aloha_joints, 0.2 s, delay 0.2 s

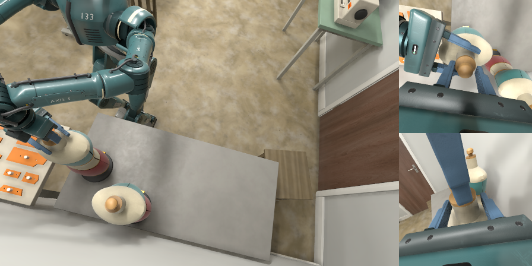R joints 94 1 -90 63 -28 26 120, 535 245 1160, 9 97 -21, 100 -9 0, 62. L joints 120 32 -98 64 109 -109 -138, 533 239 1204, 0 0 -100, -15 99 0, 43. Torso joints 399. Base. Camera 548 641 1835, -37 -4 -93, -46 87 15
[2.100, 0.564, -1.707, 1.121, 1.909, -1.896, -2.411, 0.39, 1.636, 0.018, -1.576, 1.107, -0.496, 0.451, 2.092, 0.56, 0.399, 0.000, 0.000, 0.000]

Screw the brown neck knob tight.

[2.100, 0.564, -1.707, 1.121, 1.909, -1.895, -2.409, 0.48, 1.637, 0.019, -1.578, 1.110, -0.497, 0.447, 2.094, 0.73, 0.399, 0.000, 0.000, 0.000]
